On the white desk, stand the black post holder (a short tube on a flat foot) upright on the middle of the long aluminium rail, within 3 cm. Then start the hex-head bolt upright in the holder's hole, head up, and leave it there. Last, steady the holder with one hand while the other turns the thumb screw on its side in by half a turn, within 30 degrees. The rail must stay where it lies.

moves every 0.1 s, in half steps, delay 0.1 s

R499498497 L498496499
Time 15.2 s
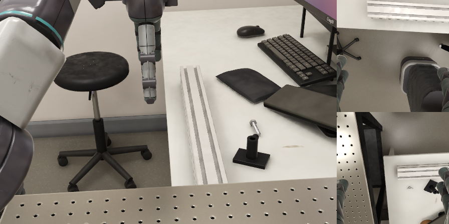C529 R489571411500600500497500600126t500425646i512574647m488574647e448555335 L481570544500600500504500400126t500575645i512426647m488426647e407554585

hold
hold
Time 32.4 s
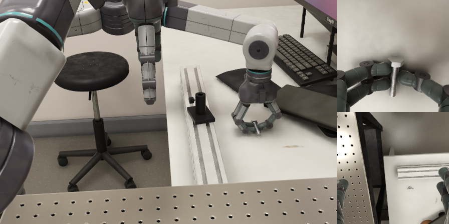C529 R489571411500600500497500600126t500425646i512574647m488574647e448555335 L549654498500600500599500511006t500514628i512490630m488490630e462581535

Li500504499m500504499
hold
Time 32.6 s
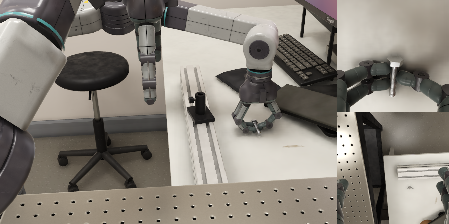C529 R489571411500600500497500600126t500425646i512574647m488574647e448555335 L549654498500600500599500511006t500513628i512490630m488490630e462581535

hold
R502500505504504501500t500505500i500495500m500495500 L497486501t500495498
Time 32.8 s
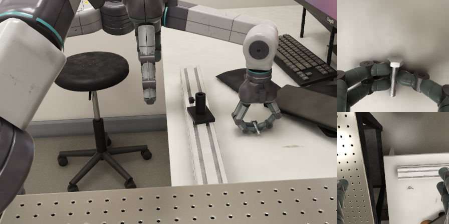C529 R489571411500600500497500600126t500425646i512574647m488574647e448555335 L549654498500600500599500511005t500513628i512491630m488490630e462581535

R507506511507506505500t500511500i500489500m500489500e501494504 L497468501
R515512518510512508500t500512500i500489500m500489500e499486508 L498440499
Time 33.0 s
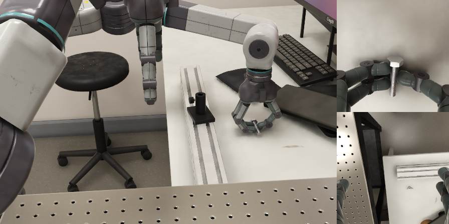C529 R490572412498600502499498600122t500430646i512569647m488569647e448554335 L549652498500600500599500511005t500513628i512490631m488490630e462580535

R519514524513516511500t500510499i500489499m500489499e500486511 L496416501i500505497m500505497
R527522533518522515500t500507499i500489499m500489499e508498513 L496392501
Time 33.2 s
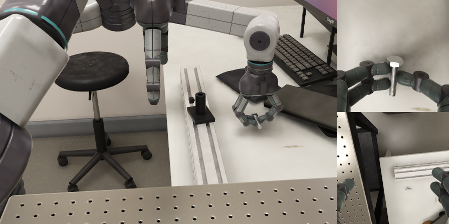C529 R492573414495600506504494600107t500437646i512561647m488561647e447552336 L549644498500600500599500511005t500513629i512490631m488490630e461576535

R535530540523526519500t500506500i500489500m500489500e516508516 L494380500501502498500
R542536549526532522500t500505500i500488500m500488500 L486378497508510490500
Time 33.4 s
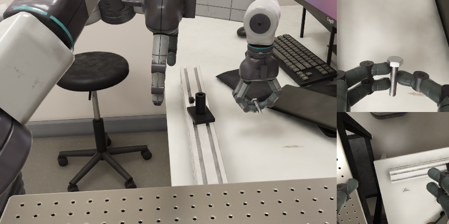C529 R496576419489598515514487598096t500441645i512555646m488555646e448553337 L549632498501600500599499511005t500513629i512491630m488490630e460571535

R543538551528534523500t500506500i500487500m500487500 L473398497517520481500
R545540554529534527500t500507500i500488500m500488500 L462430495529530472500
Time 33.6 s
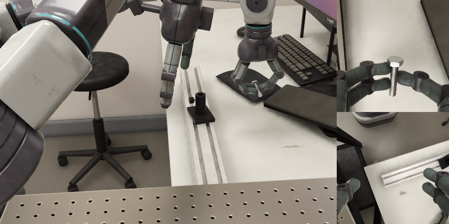C529 R500581424483595526527479594086t500444646i512548647m488548647e451555339 L547621498507600505600492504005t500513629i512491630m488490630e457563538

R546540555527534531500t500508500i500488500m500488500 L452462492536536464500
R548542555527532533500t500509500i500488500m500488500 L448482490539540461500
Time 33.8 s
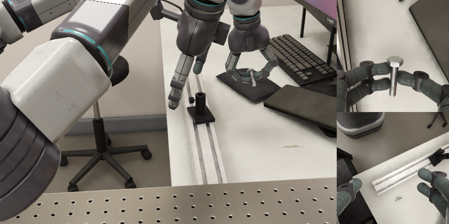C529 R505585430477590537541474588075t500448646i512541647m488541647e454559341 L542617498521596516597480490005t500513629i512491630m488490630e453556543

R548544555526532535500t500509500i500488500m500488500 L450484493541540461500
R546542555525532536500t500510500i500495500m500495500 L450482493546538465500
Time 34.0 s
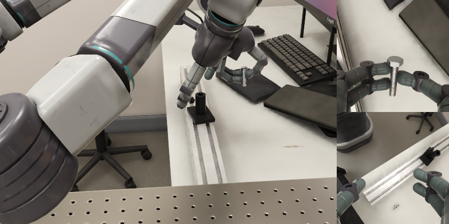C529 R510589436471583548554473580063t500454646i512534647m488534647e457564345 L538616497538589525591469472005t500513629i512491630m488490630e448550547

R545542554523530538500t500509500i500495500m500495500 L448484492549534469500e481468500
R546542555522526540500t500512500i500497500m500497500 L448484490553532470500e492486499
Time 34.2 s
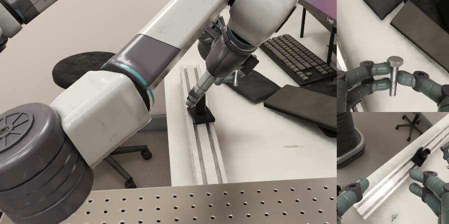C529 R515593442466574558565474571055t500459646i512531647m488531647e461568348 L533614497551579534583465456005t500513629i512491630m488490630e445546548

R545542554520524539500t500504500i500499500m500499500 L450486493555530471500e499496497
R541538551518522538500t500507499i500493499m500493499 L451486493557528471500e507498486
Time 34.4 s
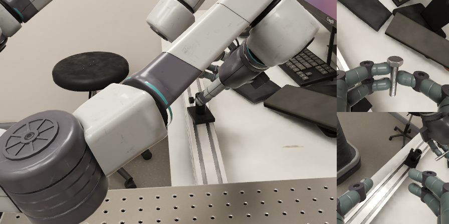C529 R519597446462567564572478566048t500464646i512530647m488530647e462571351 L530613496561569540575466444005t500513629i512491630m488490630e444545549

R537536547517518536500t500502500i500499500m500499500e527558567 L452486492559522472500e511492470
R532528541516516533500t500505500e523562567 L457484491555516475500e514480450
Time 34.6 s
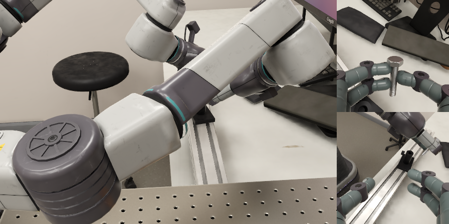C529 R524601453458555572581486557042t500467645i512527646m488527646e466578360 L524611496573549547564473428005t500513629i512491630m488490630e444544547

R529534538515514531500t500510498i500494499m500494499e520562569 L458488492554512479500
R524530534512512526500t500502500i500501500m500501500e512546562 L466488494547510481500
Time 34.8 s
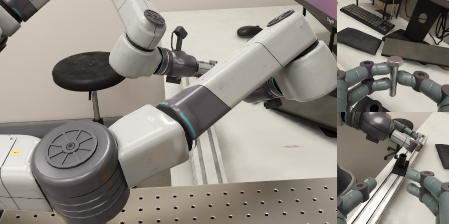C529 R527604456456548576584492554042t500469645i512528646m488528646e468582363 L521610495578537550560480422005t500513629i512491630m488490630e445542544

R511532534508510520500e509542554 L467492497542508483500
R503530529504506512500t500497501e501540539 L473502499534506487500
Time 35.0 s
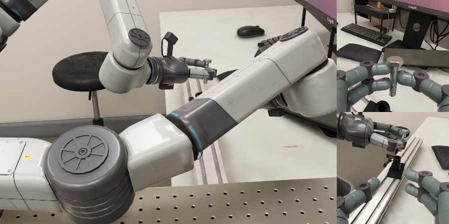C529 R530609460455540580587498550037t500472645i512526646m488526646e469589370 L517608494583520552555492417005t500513629i512491630m488490630e446538535

R494528523502504505500 L479512499527506490500
R490526518 L487526500517504493500
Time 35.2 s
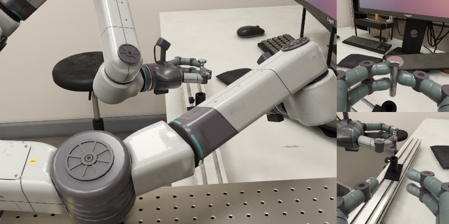C529 R530612463455538581587500549040t500470645i512528646m488528646e469592372 L515609494585511552553498415005t500513629i512491630m488490630e447538531

R489518513 L494528498
R494518506 L499520497
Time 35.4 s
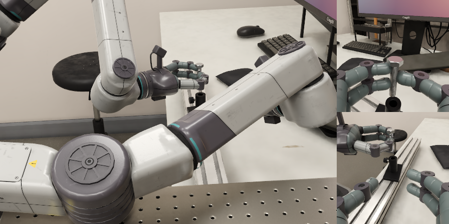C529 R529612465456538581588499548040t500470645i512528646m488528646e469592372 L514612494585509552552500415005t500513629i512491630m488490630e449539528

R497498497500500500500 L499496497
L498486499
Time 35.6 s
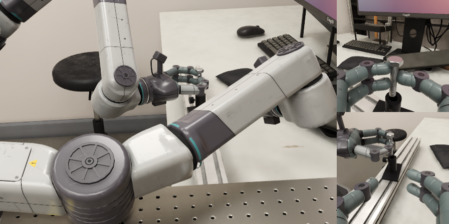C529 R529612464456539581588499548040t500470645i512528646m488528646e469592372 L515614494585509552552500415005t500513629i512491630m488490630e450540528

hold
hold
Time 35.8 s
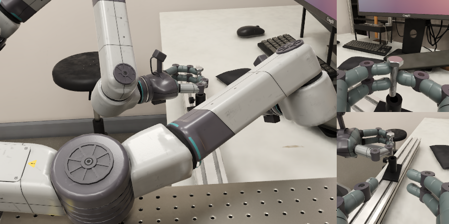C529 R529612464456539581588499548040t500470645i512528646m488528646e469592372 L514613495585509552552500415005t500513629i512491630m488490630e449540528

hold
R499498497500500500500
hold
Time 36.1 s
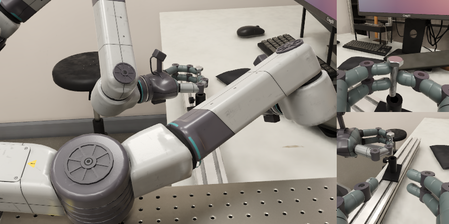C529 R529612464456539581588499548040t500470645i512528646m488528646e469592372 L514613495585509552552500415005t500513629i512491630m488490630e449540528

R496500499
R498498499
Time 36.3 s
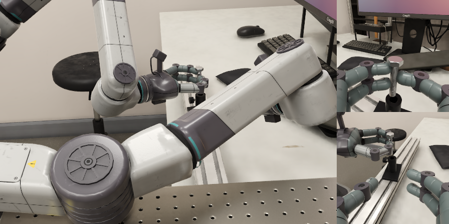C529 R529611464456539581588498548040t500470645i512528646m488528646e469592372 L514613494585509552552500415005t500513629i512491630m488490630e449540528

R499500497e502492511
Re502484511
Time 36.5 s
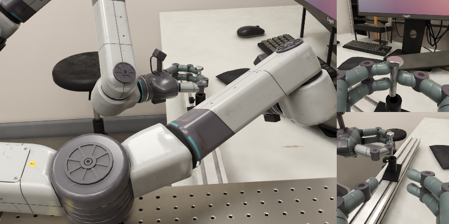C529 R530611464456539581588498548040t500470645i512528646m488528646e469592372 L514612494585509552552500415005t500513629i512491630m488490630e449540529

hold
Re499482515
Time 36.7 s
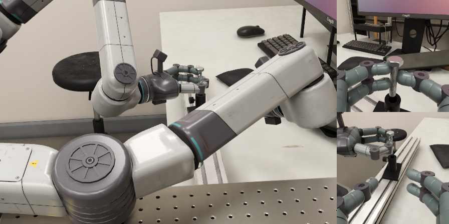C529 R530612464456539581588499548040t500470645i512528646m488528646e470590371 L515613494585509552552500415005t500513629i512491630m488490630e448540529

hold
hold
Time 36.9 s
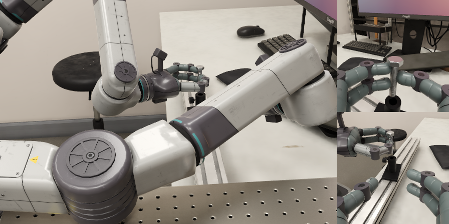C529 R530611464456539581588499548040t500470645i512528646m488528646e469588371 L514612494585509552552500415005t500513629i512491630m488490630e448539529

R498502499 L500502500
R496498501
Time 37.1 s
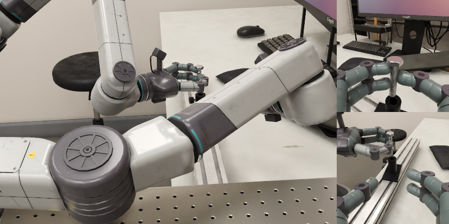C529 R530611464456539581588498548040t500470645i512528646m488528646e469588371 L515612494585509552552500415005t500513629i512491630m488490630e449540529

R492492506489500494500 L497502501
R488486511475500487500e501484515 L497506501
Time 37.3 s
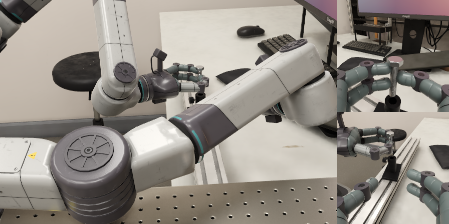C529 R530611464456539581588499548040t500470645i512528646m488528646e469588371 L515612494585509552552500415005t500513629i512491630m488490630e449540529

R484482516466500482500 L500510500
R483486517464500481500 L502512501
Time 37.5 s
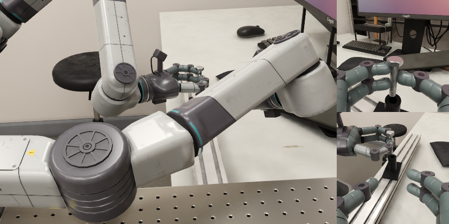C529 R529610465459550576588499548040t500470645i512528646m488528646e469585371 L515613494585509552552500415005t500513629i512491630m488490630e449540528

R488488517467500484500 L502512501t500496499i500506497m500505497
R489490513473500486500 L502512501
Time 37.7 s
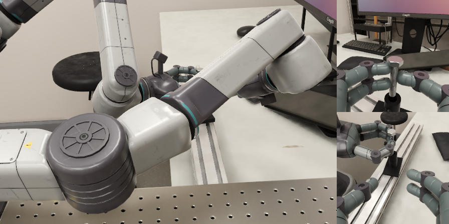C529 R527609467462562569588499548040t500470645i512528646m488528646e469580373 L515614494585509552552500415005t500513629i512491630m488490630e450541528

R491492507482500491500
hold
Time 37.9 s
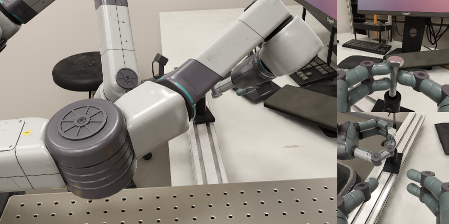C529 R527608468465569563588500548040t500470645i512528646m488528646e469578374 L515616494585509552552500415005t500513629i512491630m488491630e450542527

hold
hold
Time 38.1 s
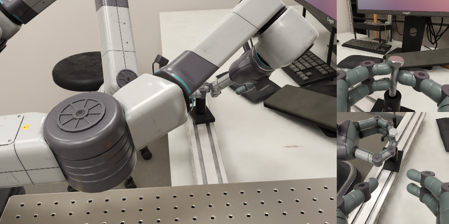C529 R527608468466571562588500548040t500470645i512528646m488528646e469577374 L515616494585509552552500415005t500514630i512492630m488491630e450542527

L498498499
R494498500 L500500500
